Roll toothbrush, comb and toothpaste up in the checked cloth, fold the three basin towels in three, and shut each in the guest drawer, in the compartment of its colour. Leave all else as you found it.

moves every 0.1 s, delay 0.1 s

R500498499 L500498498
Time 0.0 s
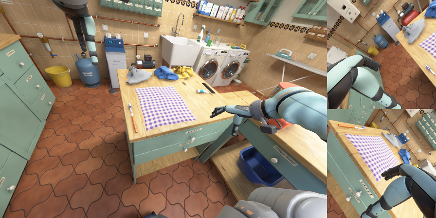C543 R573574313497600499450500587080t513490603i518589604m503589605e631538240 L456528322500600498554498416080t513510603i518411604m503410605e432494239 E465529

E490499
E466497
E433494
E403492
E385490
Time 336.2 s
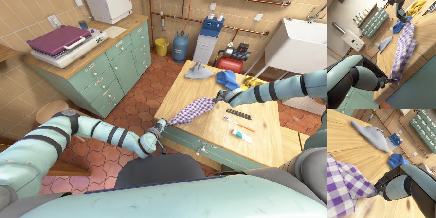C558 R588639348500599510532491594000t512541602i518546605m503546605e614540291 L499641312516591537461541418000t514458602i516454605m504463601e415588290 E494554

hold
hold
hold
hold
hold
hold
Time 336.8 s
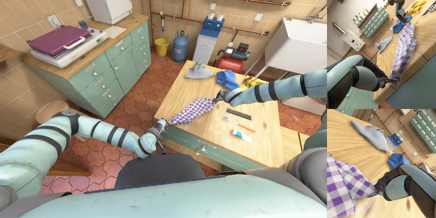C558 R588639348500600510532491594000t512541602i518546605m503546605e614540291 L499641312516591537461541418000t514458602i516454605m504463601e415588289 E494554

hold
hold
hold
hold
hold
hold
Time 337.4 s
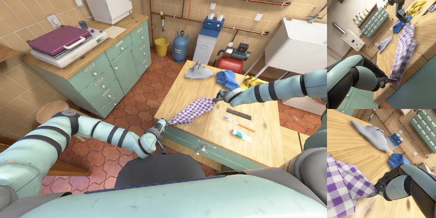C558 R588639348500600510532491594000t512541602i518546605m503546605e614540291 L500641312516591537461541418000t514458602i516454605m504463601e415588289 E494554

hold
hold
hold
hold
hold
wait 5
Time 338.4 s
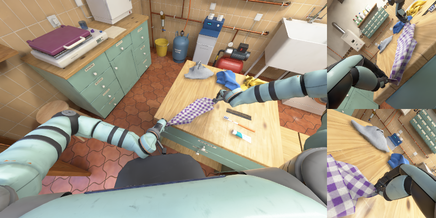C558 R588639348500600510532491594000t512541602i518546605m503546605e614540291 L500641312516591537461541418000t514458602i516454605m504463601e415588289 E494554

hold
hold
hold
hold
hold
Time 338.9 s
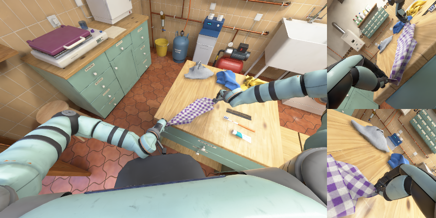C558 R588639348500600510532491594000t512541602i518546605m503546605e614540291 L500641312516591537461541418000t514458602i516454605m504463601e415588289 E494554

hold
hold
hold
hold
hold
hold
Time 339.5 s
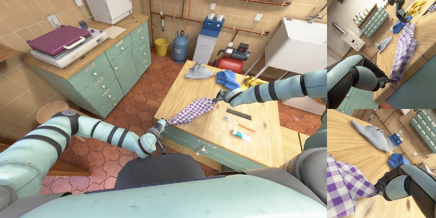C558 R588639348500600510532491594000t512541602i518546605m503546605e614540291 L500641312516591537461541418000t514458602i516454605m504463601e415588289 E494554

hold
hold
hold
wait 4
R498487501502499500500 L498486506
R496476504503498499500 L497474513
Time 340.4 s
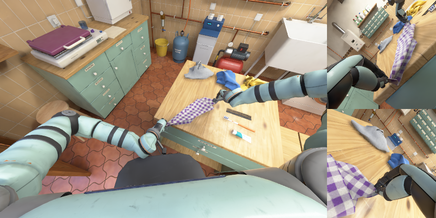C558 R588639348500600510532491594000t512541602i518546605m503546605e614540291 L500641312516591537461541418000t514458602i516454605m504463601e415588289 E494554

R496473504504498499500 L497471514e494478512
R497474504504497499500 L496472513e494477512
R497473505504497499500 L495471513e493478509
R498472506504497499500 L495470513e493477508
R498471506504497499500 L496470513e494477508
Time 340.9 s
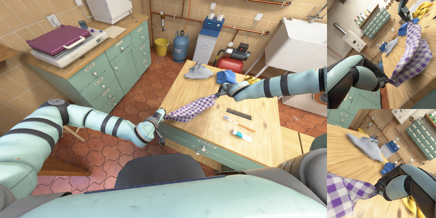C558 R587626351501599517527484595000t512541602i518546605m503546605e616533286 L498626320516591537460540418000t514458602i516454605m504463601e412577294 E494554

R497472506504498499500 L496472516e494476507
R497474507504498500500 L494474522501500499500e493474506
R496475509504498500500 L492475528502500499500
R496477510504498499500 L494476528
R497478509504499499500 L495475527502500499500
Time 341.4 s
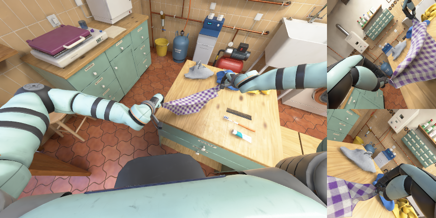C558 R586611356501597524522476595000t512541602i518546605m503546605e618527282 L495611331517591538461542418000t514458602i516454605m504463601e408563298 E494554

R498478509505499499500 L494477526502500499500e496477502
R499478510505498499500 L494478526502500499500e497477502
R498478510504498500500 L494479526
R497478510504499500500 L494479526502500499500
R497477511505499499500 L493478527
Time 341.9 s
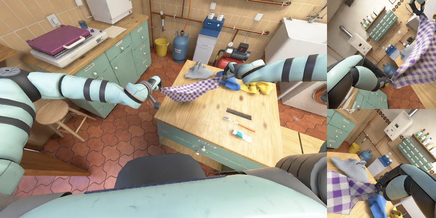C558 R585600362501595531519469593000t512541602i518546605m503546605e618524280 L493599347518590540461544419000t514458602i516454605m504463601e407551299 E494554

R497478510505498499500 L493478527502500499500e501481501
R498478510504498499500 L494478527e502482501
R499477510504499500500 L494479527502500499500e503486501
R498478510505499500500 L492480527
R497479509505498499500 L491480525502500499500
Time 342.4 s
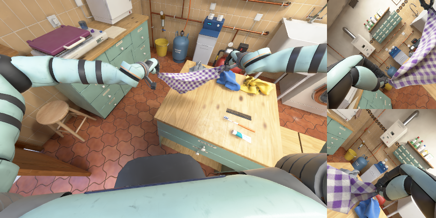C558 R585590369502592539516461591000t512541602i518546605m503546605e618522280 L491589363520588543462547421000t514458602i516454605m504463601e407542300 E494554

R498486505i498486493 L494487515
L497495504
R499498499
hold
hold
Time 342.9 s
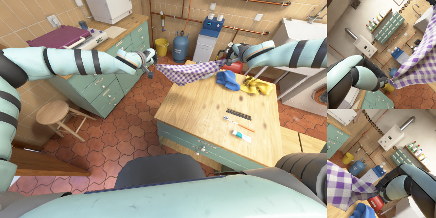C558 R585584372502590543514457589000t511541602i516546605m503546605e618521279 L489583371520587544462549421000t514458602i516454605m504463601e407539300 E494554

hold
hold
hold
hold
hold
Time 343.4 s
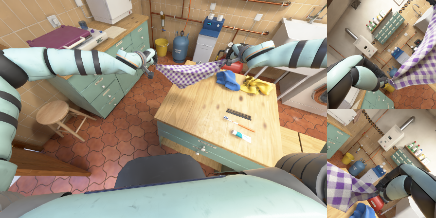C558 R585584372502590543514457589000t511541602i516546605m503546605e617521279 L489584371520587544462549421000t514458602i516454605m504463601e407539300 E494554

hold
hold
hold
hold
hold
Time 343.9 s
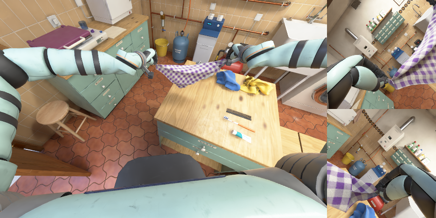C558 R585584372502590543514457589000t511541602i516546605m503546605e617521279 L489584371520587544462549421000t514458602i516454605m504463601e407539300 E494554

hold
hold
hold
hold
hold
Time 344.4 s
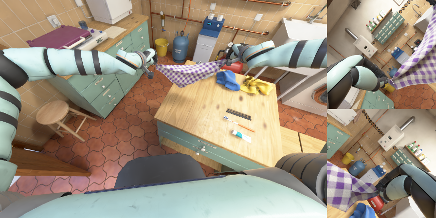C558 R585584372502590543514457589000t511541602i516546605m503546605e617521279 L489584371520587544462549421000t514458602i516454605m504463601e407539300 E494554

R499508495 L499507495
R499518491 L500516491
R499520490 L500518490500500500500
R500520490 L499518490
R500520491 L499519490
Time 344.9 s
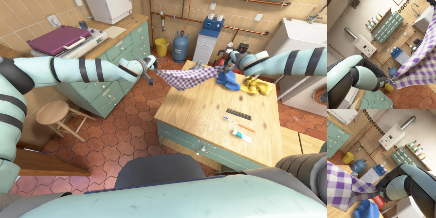C558 R584592369502590543514457589000t511541602i516546605m503546605e618524280 L489591367520587544462549421000t514458602i516454605m504463601e407545299 E494554

R499519490 L500519489e500514500
R499518486e501507501 L500518486
R500517482e502505499 L500517483
R501515481 L500516482
R501516481 L500516482
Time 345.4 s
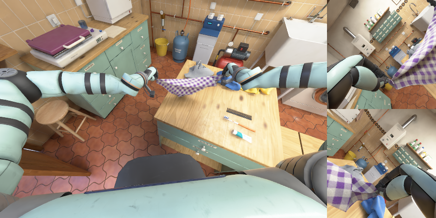C558 R585603362502590543514457589000t511541602i516546605m503546605e620528279 L489601360520587544462549421000t514458602i516454605m504463601e405553298 E494554

R501516481 L500517482
R501515482 L500518482
R500516483 L500517482
R499517482 L500515482e499513497
R499517481 L501515481e500512497
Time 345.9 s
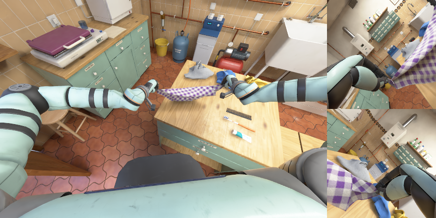C558 R585613352502590543514457589000t511541602i516546605m503546605e622533278 L489611351520587544462549421000t514458602i516454605m504463601e404563296 E494554

R501517481 L502515480
R501517480 L502516480
R501517479e501508501 L502517480
R501517480 L502516479
R502516480 L501516479
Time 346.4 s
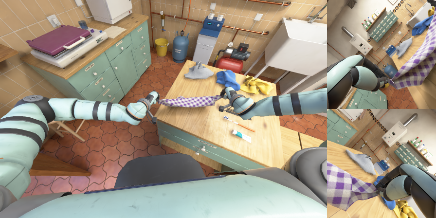C558 R586624342502590543514457589000t511541602i516546605m503546605e623538277 L490621340520587544462549421000t514458602i516454605m504463601e404572293 E494554

R502516480 L501517478
R501515480 L502516478e501516494
R500513481 L501515480
R499510483 L500513483
R498510483 L500512483
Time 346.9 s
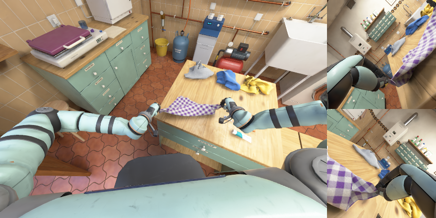C558 R587633332502590543514457589000t511541602i516546605m503546605e624544275 L491630329520587544462549421000t514458602i516454605m504463601e404581288 E494554

R497511482 L500511483
R497511482 L501511483e502511494
R496512482e502515495 L502511482e503511494
R496512482e503517492 L502511483e502512493
R497509483 L501509485e502510493
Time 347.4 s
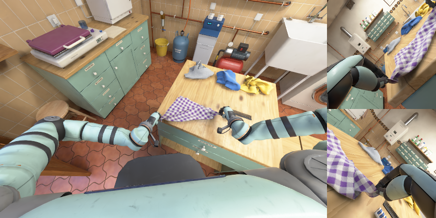C558 R585640322502590543514457589000t510541602i516546605m503546605e625550274 L492637320520587544462549421000t514458602i516454605m504463601e405588284 E494554

R497504489 L500505490
R498500496
hold
hold
hold
hold
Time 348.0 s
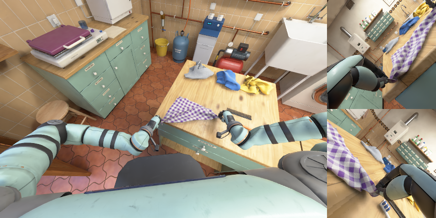C558 R584642319502590543514457589000t510541602i516546605m503546605e626554273 L492640317520587544462549421000t514458602i516454605m504463601e405591282 E494554

hold
Rt505514493i501487494m501493496
Rt503503498i501494497m501498498
Rt502490502i501503500m501504500
Rt502486503i500506501m501505500
Rt502484503i500506501m501505500
Rt501490502
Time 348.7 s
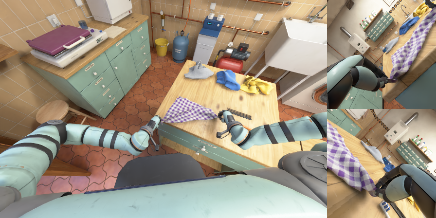C558 R584642319502590543514457589002t512534603i517549605m503550605e626554273 L492640317520587544462549421000t514458602i516454605m504463601e405591282 E494554

Rt500496500m500501500
hold
Rt500496500i500504500m500504500
Rt500494500i500506500m500507500
hold
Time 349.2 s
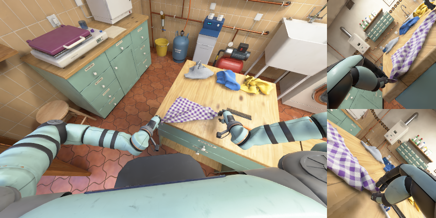C558 R584642319502590543514457589015t513525604i518553606m504553605e626554273 L492640317520587544462549421000t514458602i516454605m504463601e405591282 E494554

hold
hold
hold
Rt500496500i500504500m500504500
Rt500493500i500507500m500506500
hold
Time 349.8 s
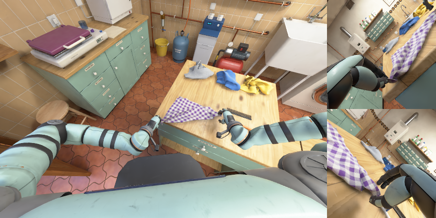C558 R584642319502590543514457589029t513518604i518560606m504561605e626554273 L492640317520587544462549421000t514458602i516454605m504463601e405591282 E494554

hold
hold
hold
R498493499t500497500i500503500m500503500
R497482500
R496475500t500496500i500504500m500505500
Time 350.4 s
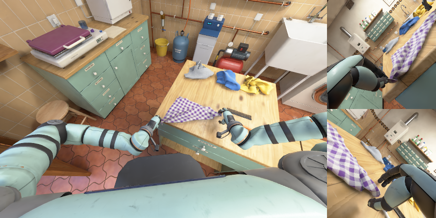C558 R584641319502590543514457589040t513513604i518566606m504566605e626553272 L492640317520587544462549421000t514458602i516454605m504463601e405591282 E494554

R496473499t500496500i500503500
R497479499t500497500 L499499499
R498490499
hold
hold
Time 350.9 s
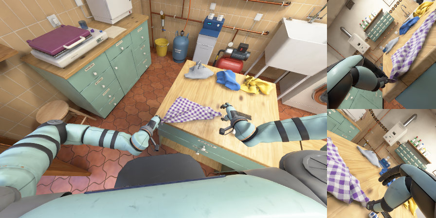C558 R583631319502590543514457589049t512508605i518570606m504570605e628546269 L492640317520587544462549421000t514458602i516454605m504463601e405591282 E494554

R487494508497497500500
R474490518494494500500
R471490521493493500500e490493520
R472492520492492500500
R471491521493492500500
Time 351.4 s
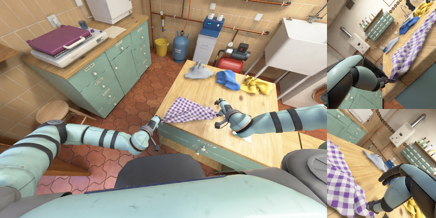C558 R575629325499593536508464593050t512508605i518570606m504570605e625545274 L492640317520587544462549421000t514458602i516454605m504463601e405591282 E494554

R470490522493493500500
R470490522493493500500
R470492521493493499500
R467499520493492499500e475495530
R463507520493491499500
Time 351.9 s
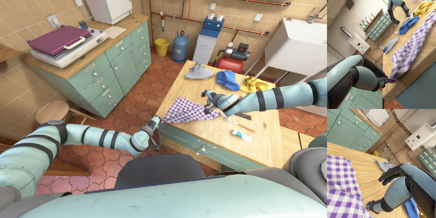C558 R559625338495598522494478597050t512508605i518570606m504571605e617542287 L492640317520587544462549421000t514458602i516454605m504463601e405592282 E494554

R462511521492491498500
R463512521493491498500
R464512521493491498500
R466511519493492498500
R479505511496495499500e474499515
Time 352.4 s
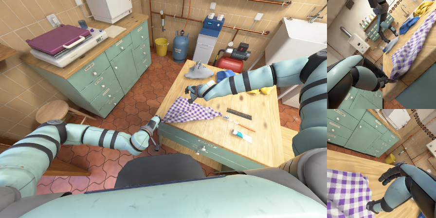C558 R540631350496600506476493597050t512508605i518570606m504571605e599542304 L493639317520587544462549421000t514458602i516454605m504463601e405591281 E494554

R493500503e491498505
Re498500501
hold
R501500499501501500500t500502500i500499500m500498500
R500506502500506500500t501505500i500498500
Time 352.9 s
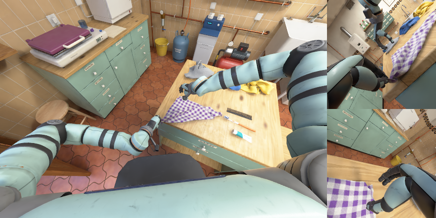C558 R534632353496600502472497596050t512508605i518570606m504571605e593541308 L493639317520587544462549421000t514458602i516454605m504463601e405591281 E494554

R498510506500512500500t500503500
R497512506500514500500t500505500i500497500m500498500
R498512505501514500500t501511499i500493499m500496499
R498512504501514500500t500501500i500499500m500499500
R497511504500513500500t500508499i500494499m500496499
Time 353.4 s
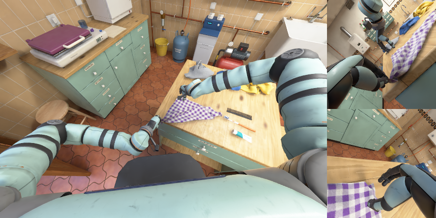C558 R533638356497600503492497600040t513514604i518567605m504568605e589548310 L493639317520587544462549421000t514458602i516454605m504463601e406591281 E494554

R498510503500508500500t499496500i500501500m500499500
R499507502e491506502
R499506501
R500505501
R500504500
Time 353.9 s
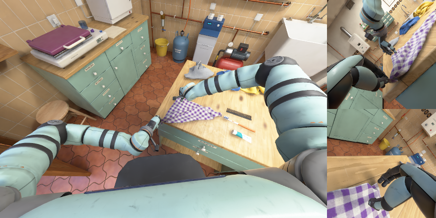C558 R532645358497600503505497600038t512514604i518565605m504565605e584554311 L493640317520587544462549421000t514458602i516454605m504463601e406591281 E494554

R500502499
R500502499
R500502499
R500502499
R499502499
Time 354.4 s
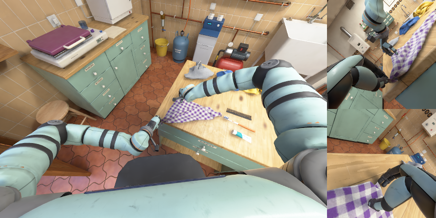C558 R532647358497600503504497600039t512513604i518565605m504565605e583556311 L493640317520587544462549421000t514458602i516454605m504463601e406592281 E494554

R499501499
hold
R500501499t502499500
hold
Rt502502500i500498500m500498500
Rt502506500i500497500m500499500
Rt502516498i500490499m500496499
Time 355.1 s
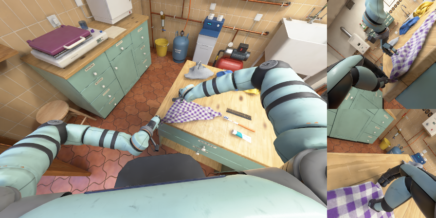C558 R532648359497600503504497600039t511513604i518565605m504565605e583556312 L493640317520587544462549421000t514458602i516454605m504463601e406591282 E494554

Rt503525495i500485497m500493499
Rt503528491i499482495m500490497
Rt502522492i499485495m500490498
Rt501508498i500494499m500493499
Rt500499502i500499501m500498501
